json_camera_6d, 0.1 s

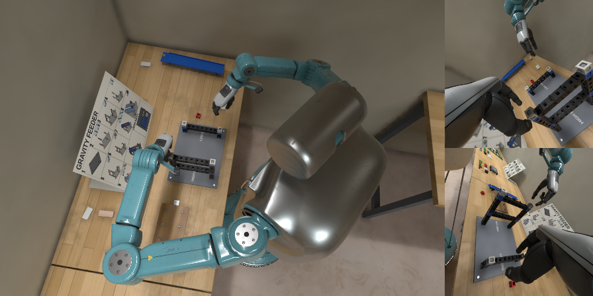R 1 -155 1209, -5 36 93, -80 54 -25, 21, tips 15 22 125, 15 73 125, 6 43 74. L -197 17 1082, -5 37 93, -15 92 -37, 22, tips 15 -21 124, 15 -72 126, 6 -43 74. Base. Camera 1282, 5 -36 -93
{"right": {"position": [0.001, -0.155, 1.209], "rotation": [0.595, 0.760, -0.262, -0.802, 0.542, -0.249], "gripper": 0.021, "thumb": [0.015, 0.022, 0.125], "index": [0.015, 0.073, 0.125], "middle": [0.006, 0.043, 0.074]}, "left": {"position": [-0.197, 0.017, 1.082], "rotation": [0.987, 0.159, -0.013, -0.152, 0.917, -0.368], "gripper": 0.022, "thumb": [0.015, -0.021, 0.124], "index": [0.015, -0.072, 0.126], "middle": [0.006, -0.043, 0.074]}, "base": [0.000, 0.000, 0.000]}

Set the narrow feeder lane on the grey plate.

{"right": {"position": [0.001, -0.154, 1.208], "rotation": [0.595, 0.760, -0.262, -0.803, 0.543, -0.248], "gripper": 0.022, "thumb": [0.016, 0.022, 0.125], "index": [0.015, 0.073, 0.125], "middle": [0.006, 0.043, 0.074]}, "left": {"position": [-0.209, 0.043, 1.068], "rotation": [0.991, 0.135, -0.003, -0.126, 0.921, -0.368], "gripper": 0.025, "thumb": [0.015, -0.019, 0.124], "index": [0.015, -0.075, 0.126], "middle": [0.006, -0.043, 0.074]}, "base": [0.000, 0.000, 0.000]}
